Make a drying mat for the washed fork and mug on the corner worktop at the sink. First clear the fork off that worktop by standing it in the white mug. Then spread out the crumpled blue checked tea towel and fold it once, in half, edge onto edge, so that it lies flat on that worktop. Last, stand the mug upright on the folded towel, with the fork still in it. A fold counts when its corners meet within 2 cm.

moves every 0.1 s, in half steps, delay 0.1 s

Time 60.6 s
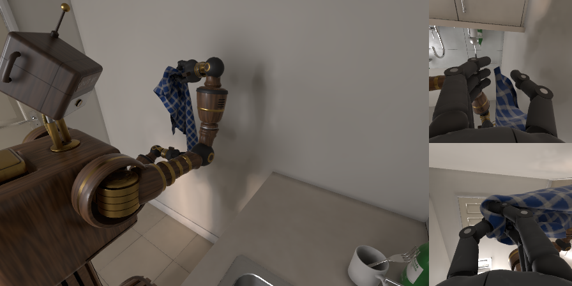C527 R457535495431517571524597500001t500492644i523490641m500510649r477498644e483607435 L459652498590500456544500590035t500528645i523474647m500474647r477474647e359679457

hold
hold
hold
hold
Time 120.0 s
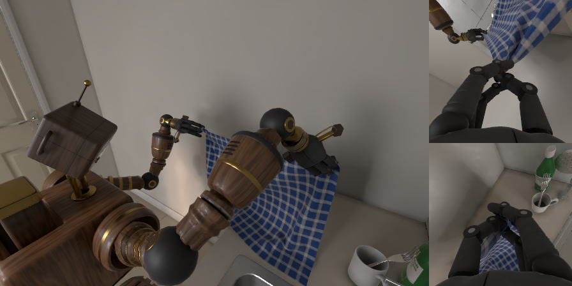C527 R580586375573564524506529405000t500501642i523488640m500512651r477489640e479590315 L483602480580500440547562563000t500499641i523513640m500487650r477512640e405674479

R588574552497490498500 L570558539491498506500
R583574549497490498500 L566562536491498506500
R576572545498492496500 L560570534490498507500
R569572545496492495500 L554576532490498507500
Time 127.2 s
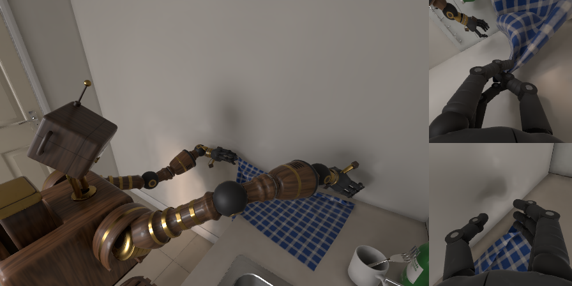C527 R632631420580543541526537411045t500468645i523531647m500531646r477531646e507601362 L524655502588500453524586544000t500498641i523513640m500486650r477512640e405672479

R495464521547510507500
R496460519551512508500
R494456518556512509500
R495452516561514512500
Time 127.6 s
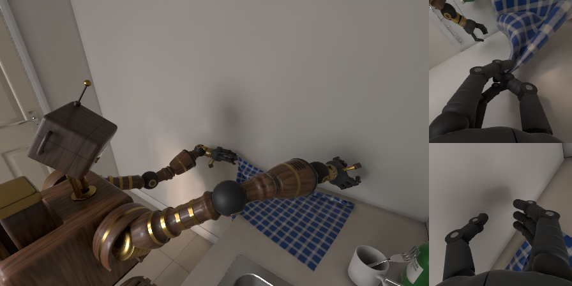C527 R631622425582530549515570431045t500468645i523531647m500531646r477531646e506599361 L524655502588500453524586544000t500498641i523513640m500486650r477512640e405672479

R497450510565516513500
R498448503568516515500
R497446498573516516500
R499446492574518517500
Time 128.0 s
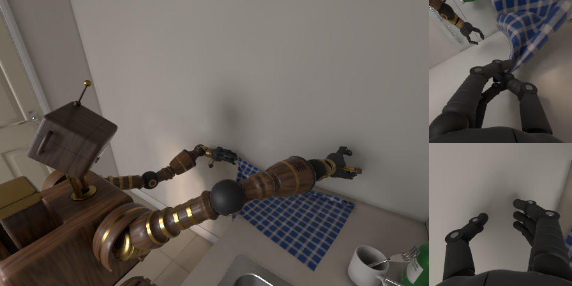C527 R631611426586514550499597476045t500468645i523531647m500531646r477531646e505598359 L524655502588500453524586544000t500498641i523513640m500486650r477512640e405672479

R499450484576518518500
R499452477580520519500
R501458468583522521500
R500464463583522521500
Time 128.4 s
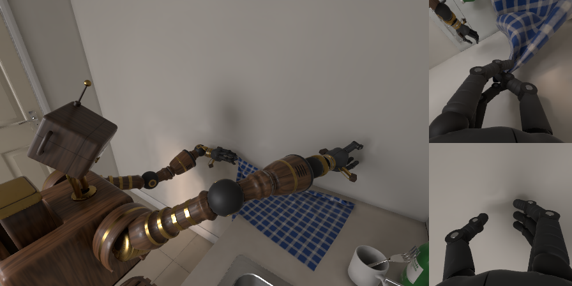C527 R632600421592499540484591538045t500468645i523531647m500531646r477531646e503595357 L524655502588500453524586544000t500498641i523513640m500486650r477512640e405672479

R499472457585522523500
R498482452587524524500
R496494448586526525500
R493502445586528525500
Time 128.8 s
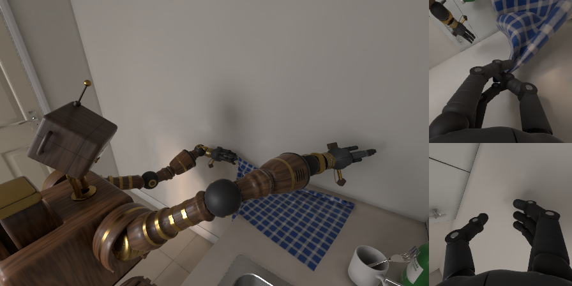C527 R632596410598497520483544588045t500468645i523531647m500531646r477531646e501593354 L524655502588500453524586544000t500498641i523513640m500486650r477512640e405672479

R490514446586530525500
R485524447584532527500
R478536449582534527500
R473542453580536526500
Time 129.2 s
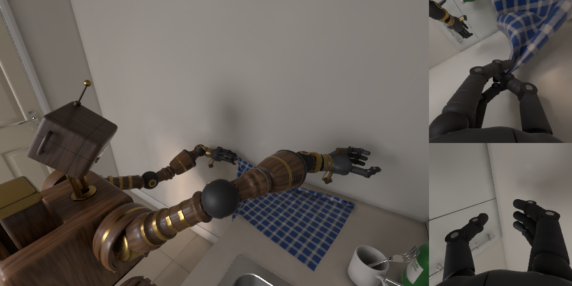C527 R628602398599512498505478597045t500468645i523531647m500531646r477531646e499591351 L524655502588500452524586544000t500498641i523513640m500486650r477512640e405672479

R465550457577540527500
R457556464573542529500
R448560472568542530500
R442560477565542530500
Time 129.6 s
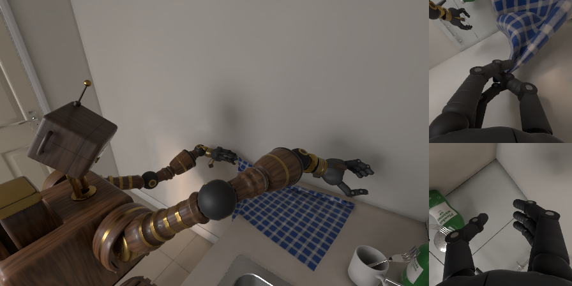C527 R619615389591538482541435564045t500468645i523531647m500531646r477531646e497590348 L524655502588500452524586544000t500498641i523513640m500486650r477512640e405672479

R436560483559544531500
R430558491554544532500
R425554497549544531500
R420550501545544533500
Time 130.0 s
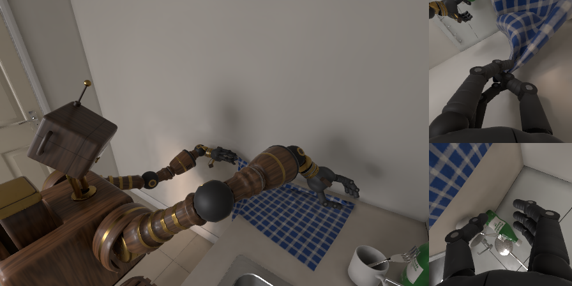C527 R603629387571567477570430515045t500468645i523531647m500531646r477531646e495588345 L524655502588500452524586544000t500498641i523513640m500486650r477512640e405672479

R419546503540544534500
R416538506534542532500
R416532510529540531500
R417526511524536532500
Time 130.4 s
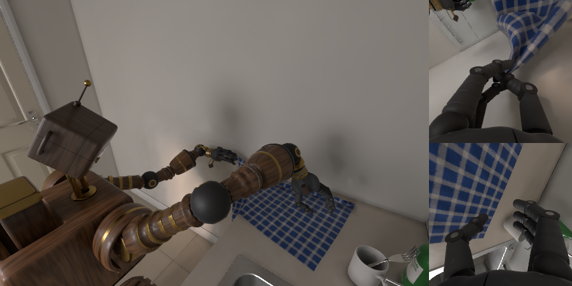C527 R583639388545587479583451472045t500468645i523531647m500531646r477531646e494587343 L524655502588500453524586544000t500498641i523513640m500486650r477512640e405672479

R420520511521534533500
R423514511518532530500
R427508511514528528500
R433504510510526527500
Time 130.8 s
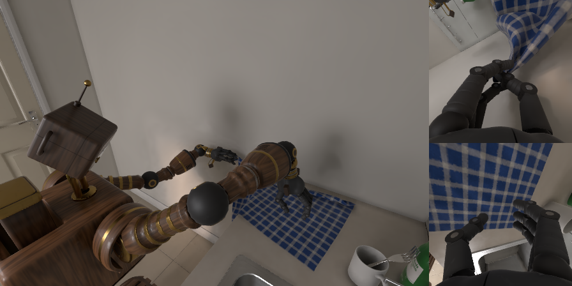C527 R565643391519597484581475447045t500468645i523531647m500531646r477531646e492586341 L524655502588500453524586544000t500498641i523513640m500486650r477512640e405672479

R439502510507524525500
R444500509506520522500
R451498506506516519500
R458496504503514517500
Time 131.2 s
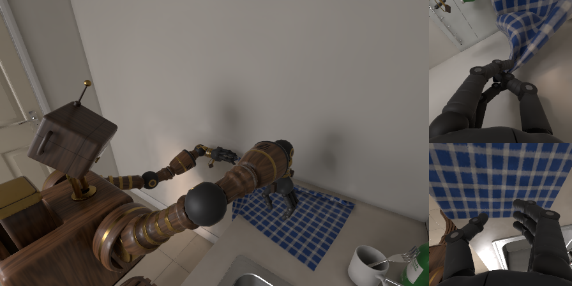C527 R552643393500599488574492433045t500468645i523531647m500531646r477531646e491585340 L524655502588500453524586544000t500498641i523513640m500486650r477512640e405672479

R465496504502512514500
R472496504502510511500
R479496502500506510500
R484496501500504507500
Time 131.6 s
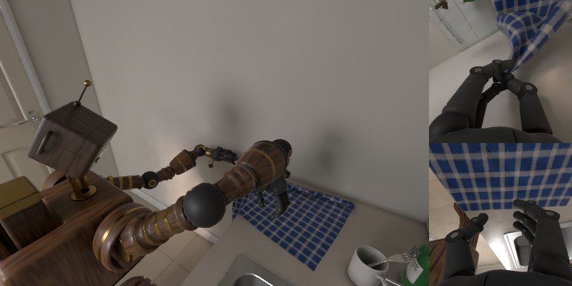C527 R545642394490599489569499428045t500468645i523531647m500531646r477531646e491585339 L524655502588500453524586544000t500498641i523513640m500486650r477512640e405672479

hold
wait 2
Rt500498501i500502500m500501501r500502501
Rt500490503i500516502m500510503r500517503
Rt500475504i500539500m500524503r500536501
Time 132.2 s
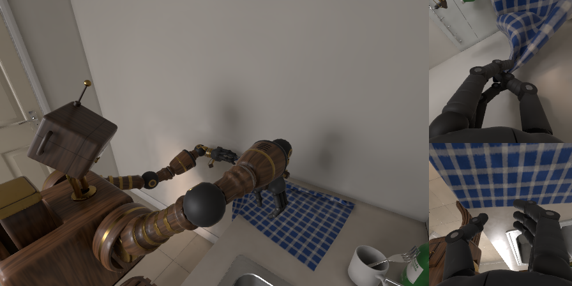C527 R545642394489599489568500427050t500466646i523534647m500533647r477535648e491585340 L524655502588500453524586544000t500498641i523513640m500486650r477512640e405672479

Rt500464501i500555491m500534501r500553492
Rt500467498i500555482m500534497r500555481
Rt500477497i500537482
Rt500487497i500519488r500518489
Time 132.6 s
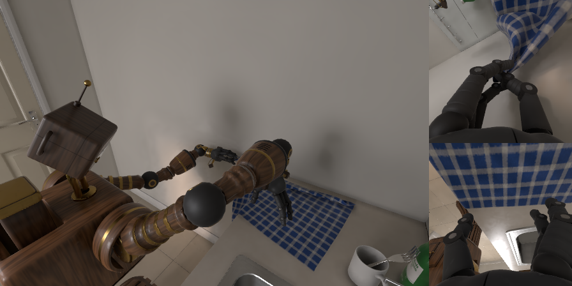C527 R545642394489599489568500427121t500432647i523594636m500570648r477595636e491585340 L524655502588500453524586544000t500498641i523513640m500486650r477512640e405672479

Rt500492498i500508494m500504499r500508493
Rt500496499i500504497
R498504499t500498499r500502498
R500518500
